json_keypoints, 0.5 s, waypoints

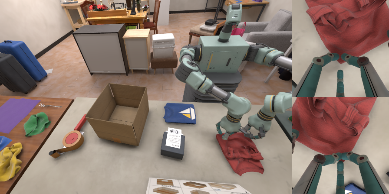R 561 -33 857, 8 6 -99, 12 -99 -5, 8, tips 0 -3 142, 4 7 143, -21 13 144. L 543 98 856, 10 -4 -99, 12 -99 6, 33, tips 0 11 147, 10 -6 147, -43 -25 147. Base. Camera 965 -385 1561, -69 -13 -71, -12 99 -7
{"right": {"points": [551.2, -41.0, 976.3, 559.6, -19.7, 857.6, 563.1, -47.3, 856.2], "thumb": [0.0, -2.7, 142.4], "index": [4.4, 7.0, 143.1], "middle": [-21.5, 12.6, 144.2]}, "left": {"points": [530.9, 102.9, 975.0, 545.9, 71.4, 857.2, 539.7, 123.8, 854.3], "thumb": [0.0, 11.5, 146.7], "index": [10.1, -6.1, 146.5], "middle": [-43.1, -25.0, 147.0]}, "base": [0.0, 0.0, 0.000]}

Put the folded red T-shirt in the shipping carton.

{"right": {"points": [551.2, -40.9, 976.2, 558.1, -7.6, 858.2, 564.6, -59.3, 855.5], "thumb": [0.0, -11.7, 146.4], "index": [10.4, 6.0, 146.1], "middle": [-43.3, 24.7, 146.8]}, "left": {"points": [530.9, 103.0, 975.1, 545.9, 71.2, 857.3, 539.6, 124.0, 854.3], "thumb": [0.0, 11.7, 146.8], "index": [10.2, -6.1, 147.1], "middle": [-43.5, -25.1, 147.1]}}
